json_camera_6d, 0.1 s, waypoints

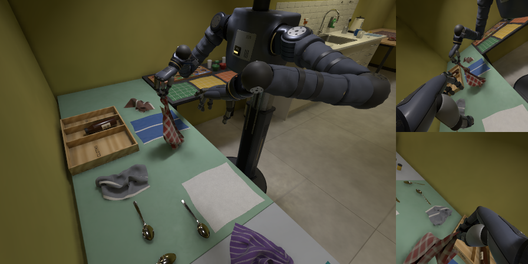R -160 -171 910, -19 88 43, -64 22 -73, 0, tips 13 42 125, 20 51 126, 3 51 126, -12 47 122, -28 49 109. L 63 -64 658, -12 70 71, 62 61 -50, 96, tips 15 -6 124, 21 -87 126, 5 -149 105, -13 -88 122, -27 -89 109. Base. Camera 732, 2 -79 -61
{"right": {"position": [-0.160, -0.171, 0.910], "rotation": [0.744, 0.414, -0.524, -0.641, 0.223, -0.735], "gripper": 0.000, "thumb": [0.013, 0.042, 0.125], "index": [0.020, 0.051, 0.126], "middle": [0.003, 0.051, 0.126], "ring": [-0.012, 0.047, 0.122], "little": [-0.028, 0.049, 0.109]}, "left": {"position": [0.063, -0.064, 0.658], "rotation": [0.778, -0.374, 0.505, 0.616, 0.612, -0.496], "gripper": 0.096, "thumb": [0.015, -0.006, 0.124], "index": [0.021, -0.087, 0.126], "middle": [0.005, -0.149, 0.105], "ring": [-0.013, -0.088, 0.122], "little": [-0.027, -0.089, 0.109]}, "base": [0.000, 0.000, 0.000]}

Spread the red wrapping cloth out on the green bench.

{"right": {"position": [-0.160, -0.171, 0.910], "rotation": [0.742, 0.421, -0.522, -0.643, 0.223, -0.733], "gripper": 0.000, "thumb": [0.017, 0.062, 0.117], "index": [0.020, 0.040, 0.121], "middle": [0.005, 0.046, 0.123], "ring": [-0.012, 0.047, 0.122], "little": [-0.028, 0.049, 0.109]}, "left": {"position": [0.063, -0.064, 0.658], "rotation": [0.774, -0.377, 0.509, 0.620, 0.611, -0.492], "gripper": 0.096, "thumb": [0.014, -0.005, 0.124], "index": [0.021, -0.087, 0.126], "middle": [0.005, -0.149, 0.106], "ring": [-0.013, -0.089, 0.121], "little": [-0.027, -0.089, 0.109]}, "base": [0.000, 0.000, 0.000]}
